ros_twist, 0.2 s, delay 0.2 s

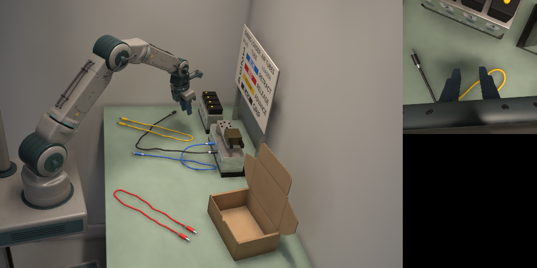R 643 310 961, 28 9 -96, 31 -95 1, 28. Base. Camera 66 -1159 1913, 34 76 -56, 93 -34 10

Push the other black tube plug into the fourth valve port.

twist: {linear: {x: -0.022, y: 0.234, z: -0.075}, angular: {x: 0.00, y: 0.05, z: 0.43}}
gripper: {position: 0.028}
cmd_vel: {linear: {x: 0.000, y: 0.000}, angular: {z: 0.00}}
